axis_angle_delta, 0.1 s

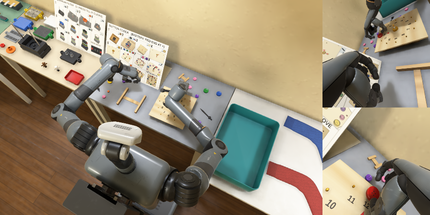R 618 55 52, 1 0 -100, 99 12 1, 25, tips 17 18 108, 26 74 109, 6 44 74, -13 40 66. L 528 330 109, 0 0 -100, -57 82 0, 0, tips 18 -34 108, 25 -58 109, 6 -44 75, -13 -40 67. Base. Camera -41 -221 1283, 38 24 -89, 48 -88 -4

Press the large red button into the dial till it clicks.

right position: 1.5 0.5 0.0; thumb: 0.0 0.0 0.0; index: -0.1 0.0 0.0; middle: 0.0 0.0 0.0; ring: 0.0 0.0 0.0
left position: 0.1 0.0 0.0; rotation: -0.75 0.33 -0.57 0.1; gripper: 0.0; thumb: 0.0 -0.1 -0.1; index: 0.0 0.0 0.0; middle: 0.0 0.0 0.0; ring: 0.0 0.0 0.0
